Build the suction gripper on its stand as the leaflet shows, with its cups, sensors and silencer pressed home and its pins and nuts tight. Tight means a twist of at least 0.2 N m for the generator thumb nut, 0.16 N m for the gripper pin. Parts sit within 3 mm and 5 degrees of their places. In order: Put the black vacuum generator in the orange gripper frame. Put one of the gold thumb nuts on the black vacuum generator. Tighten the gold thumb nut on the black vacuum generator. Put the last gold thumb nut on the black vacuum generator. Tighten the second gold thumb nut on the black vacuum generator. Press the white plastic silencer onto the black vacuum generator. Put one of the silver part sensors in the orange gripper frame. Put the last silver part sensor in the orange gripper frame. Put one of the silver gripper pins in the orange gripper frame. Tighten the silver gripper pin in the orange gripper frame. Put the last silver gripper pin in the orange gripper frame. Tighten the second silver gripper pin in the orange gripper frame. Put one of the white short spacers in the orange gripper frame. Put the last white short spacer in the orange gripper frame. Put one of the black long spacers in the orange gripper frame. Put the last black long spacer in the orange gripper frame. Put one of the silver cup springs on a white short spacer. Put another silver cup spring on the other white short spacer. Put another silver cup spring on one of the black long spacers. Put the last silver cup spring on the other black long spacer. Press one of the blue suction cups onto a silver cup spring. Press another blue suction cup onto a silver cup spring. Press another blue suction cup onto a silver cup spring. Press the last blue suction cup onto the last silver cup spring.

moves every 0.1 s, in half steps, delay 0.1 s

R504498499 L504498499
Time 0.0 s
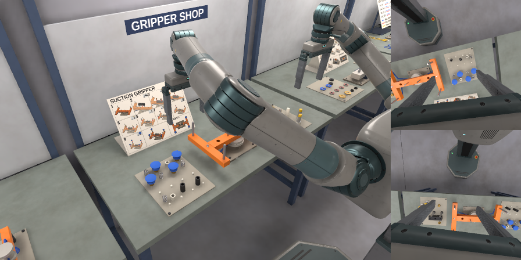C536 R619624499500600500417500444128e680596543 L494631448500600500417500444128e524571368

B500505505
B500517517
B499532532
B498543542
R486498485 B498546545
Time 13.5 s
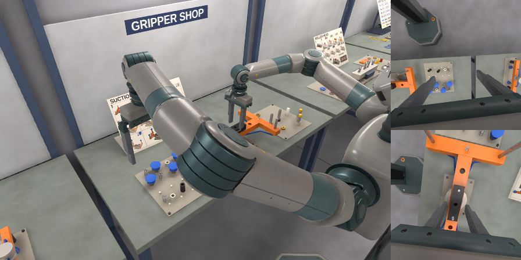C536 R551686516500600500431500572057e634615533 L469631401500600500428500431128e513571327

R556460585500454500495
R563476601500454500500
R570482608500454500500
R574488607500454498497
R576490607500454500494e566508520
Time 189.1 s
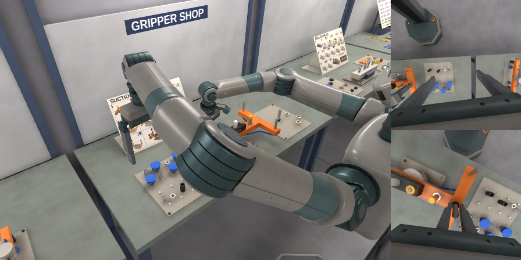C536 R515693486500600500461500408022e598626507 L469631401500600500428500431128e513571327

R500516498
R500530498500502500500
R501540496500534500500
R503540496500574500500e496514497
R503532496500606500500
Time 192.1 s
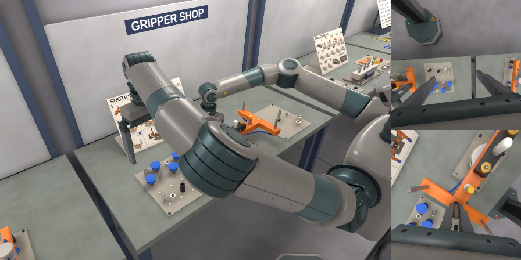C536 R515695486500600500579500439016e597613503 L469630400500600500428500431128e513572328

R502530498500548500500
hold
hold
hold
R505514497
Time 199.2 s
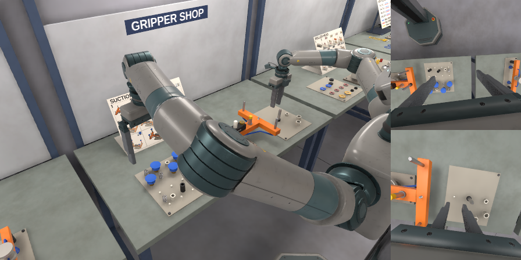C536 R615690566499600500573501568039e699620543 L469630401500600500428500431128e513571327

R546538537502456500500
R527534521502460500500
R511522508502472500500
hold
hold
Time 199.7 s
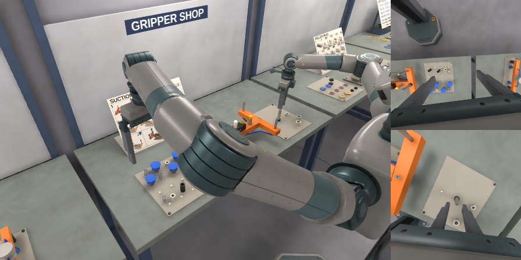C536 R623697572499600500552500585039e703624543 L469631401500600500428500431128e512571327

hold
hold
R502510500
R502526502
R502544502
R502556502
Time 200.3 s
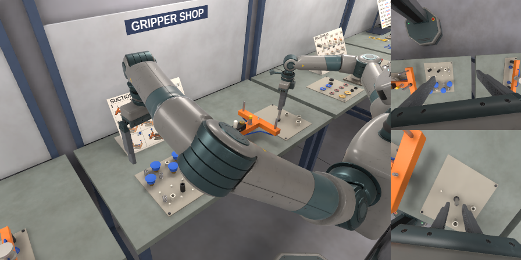C536 R623699573500600500550500586039e703625543 L469631401500600500428500431128e513571327

R504568501
R504572501500500500500e489524504
R504570499e487522504
R502560498
R500544498
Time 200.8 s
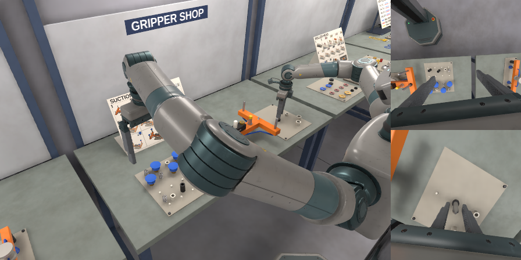C536 R623714573500600500550500586039e701630543 L469631401500600500428500431128e513571327

R500528500
hold
R500506498
R500500498
hold
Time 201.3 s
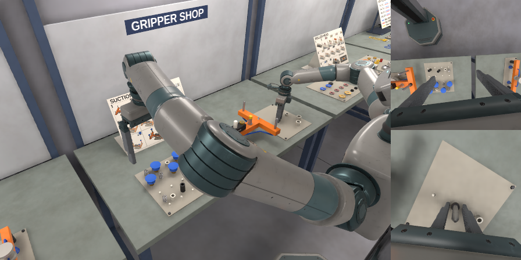C536 R623721573500600500550500586039e701633544 L469631401500600500428500431128e513572328

R502498498500500500461
hold
R502498498
hold
R502496498
R502490498
R502480498500498500500
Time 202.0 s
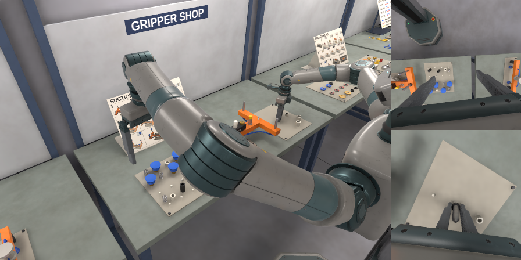C536 R623721573500600500550500586025e701633544 L469631401500600500428500431128e513572328

R502466500500484500500
R500456498500470500500
R492444490500460500500
R481436482500456500500
R469434470500454500500
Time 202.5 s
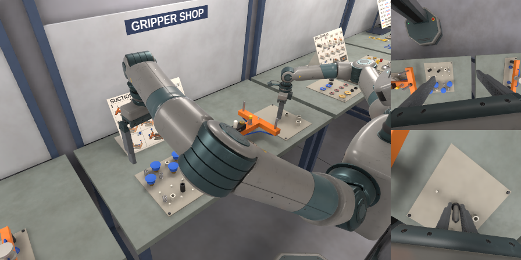C536 R623714573500600500537500593025e701630543 L469631401500600500428500431128e513572327

R458438460500454500500
R449446454500456500500e459472505
R443454453500456500500e450472505
R441458453500456500500
R440460451500456500500
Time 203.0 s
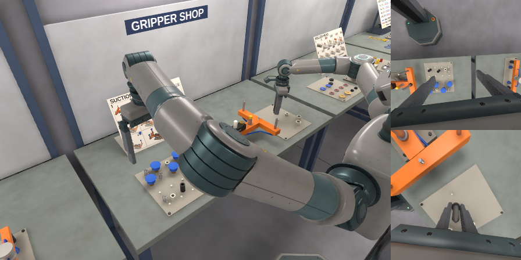C536 R613702565500600500503500600025e695625544 L469630401500600500428500431128e513571327

R438462446500456500500
R437462444500456500500
R435466444500456500500
R435468444500454502500
R441476445498454502500
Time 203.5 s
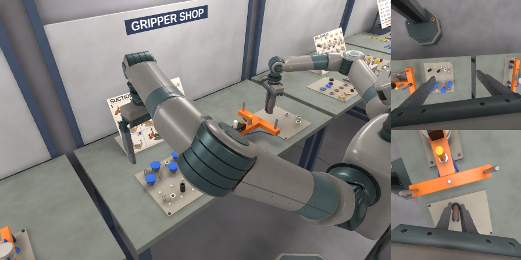C536 R599694554500600500469500595025e684620545 L469631401500600500428500431128e513571327

R448482450498456500500e444486496
R457492458500456500500
R465498467500456500500
R478508478500454502500
R488512490500458502500
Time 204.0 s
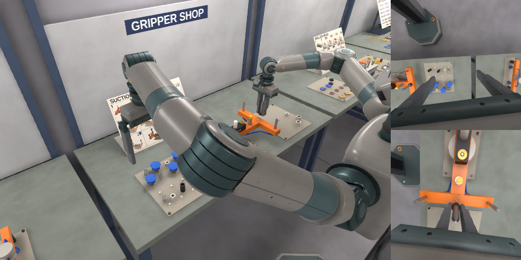C536 R587691544500600500438500579025e672618544 L469631401500600500428500431128e513571327

R494510497500472502500
R498504500500486500500
hold
R502498498
hold
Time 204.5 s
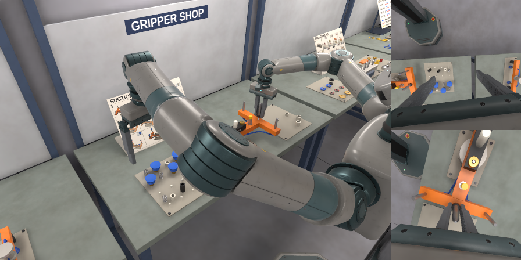C536 R585693543500600499424500565025e670620544 L469631401500600500428500431128e513571327

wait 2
R502500500
R502504500
R502506500
R502510498
R502512498
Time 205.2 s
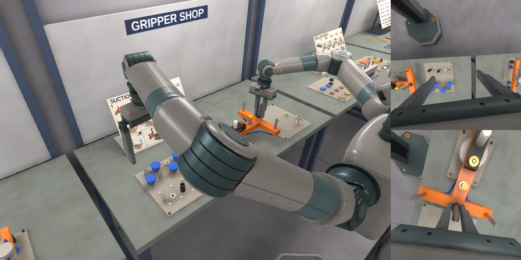C536 R585694543500600499424500565025e670620544 L469631401500600500428500431128e513571327

R502516498
R502512500
hold
hold
hold
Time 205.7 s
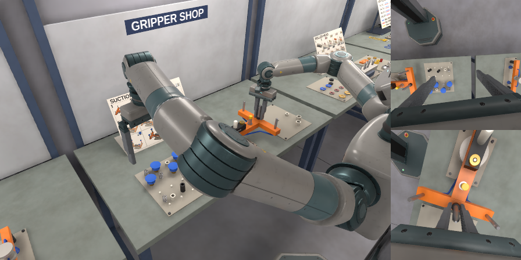C536 R585696543500600500424500565025e670622544 L469631401500600500428500431128e513571327

R504504499500544500500
R504504499500590500500e494494499
R504504499500622500500e494488497
R504504499500632500500
R502504498500634500500
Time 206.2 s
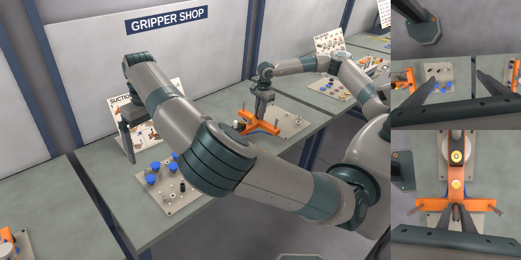C536 R585696543500600500466500594025e670620544 L469631401500600500428500431128e513572327

R502504498500634500500
R504504501500632500500
R504504501500632500500e494490499
R504504501500634500500e492488499
R502504500500634500500e492488497
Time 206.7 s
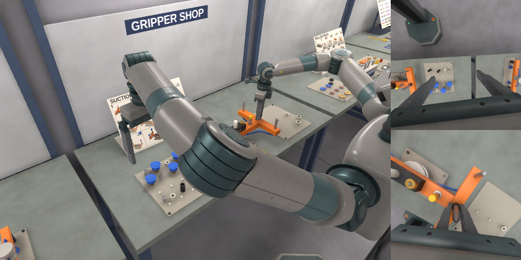C536 R585696543500600500563500578025e670617544 L469631401500600500428500431128e513571327

R502504500500634500500e492490497
R502504500500632500500e492490497
R504504501500632500500e494490497
R504502501500632500500e494490497
R504502501500634500500e492490497
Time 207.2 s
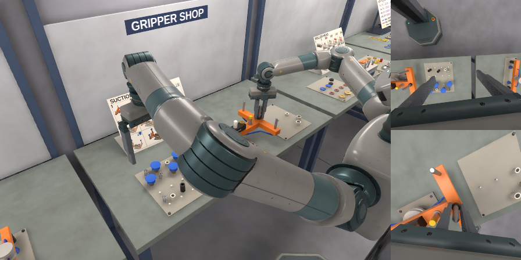C536 R585696543500600500600500498025e669615543 L469631401500600500428500431128e513571328

R504502499500634500500e492488497
R504502499500634500500e492488497
R504502499500626500500e492488497
R504502499500588500500e492492499
hold
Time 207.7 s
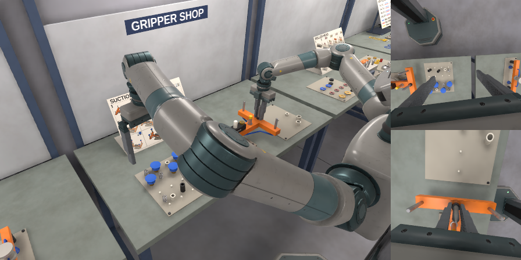C536 R585696543500600500551500414025e669612542 L469631401500600500428500431128e513571327

R504502499500514500500
hold
hold
R504502499500454500515
R505502497500408500510
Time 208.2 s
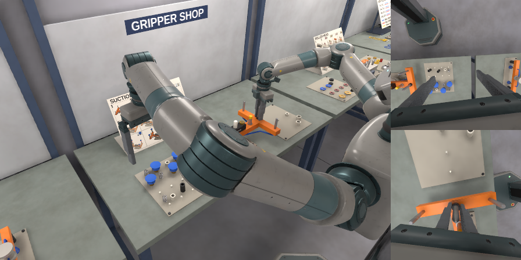C536 R585696543500600500533500406025e668611542 L469631401500600500428500431128e513571327

R504500499500376500500
R502498498500368500500e497514504
R502498500500364500500e496514501
R502498500500364500500e496514501
R502500500500364500500e498516502
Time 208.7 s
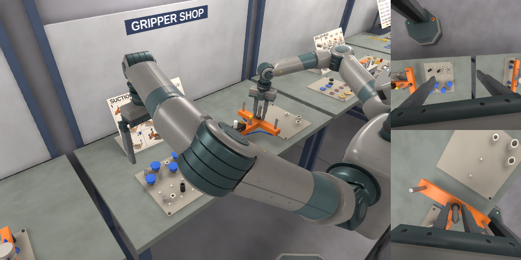C536 R585697542500600500593500463035e669614543 L469631401500600500428500431128e513571327

R500498498500366500500e497516504
R502500498500366500500e497516504
R502498498500366500500e497516504
R502498500500366502500e500514502
R502498500500364502500e498514502
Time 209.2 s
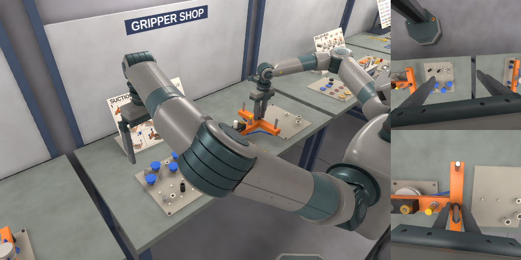C536 R585697542500600500578500562035e669617544 L469631401500600500428500431128e513571327

R502498500500364500500e498514502
R502498500500366500500e495514503
R502498498500366500500e495514503
R502498498500366500500e496512501
R502500498500364500500e496512501
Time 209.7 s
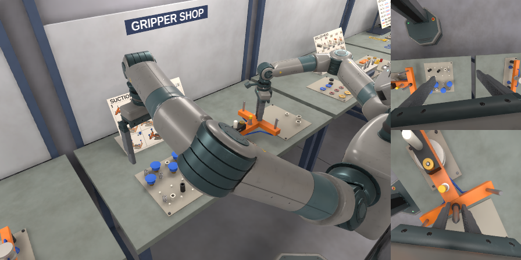C536 R585697543500600500476500597035e670620544 L469631401500600500428500431128e513571327

R502498498500364500500e496512501
R502496498500366500500e496510501
R502498498500366500500e496512501
R502498498500366500500e494510501
R502498500500364500500e494510501
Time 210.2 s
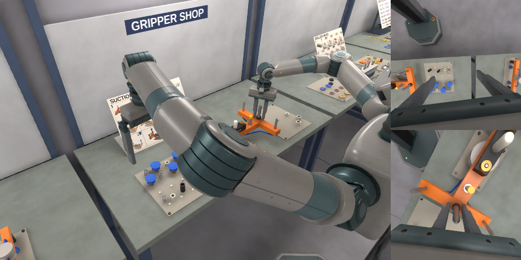C536 R585697542500600500407500538035e670622544 L469631401500600500428500431128e513571327

R502500498500364500500e494510501
R502498498500366500500e494510501
R502498500500366500500e494510501
R502498500500366500500e494510501
R502498500500364500500e492510501
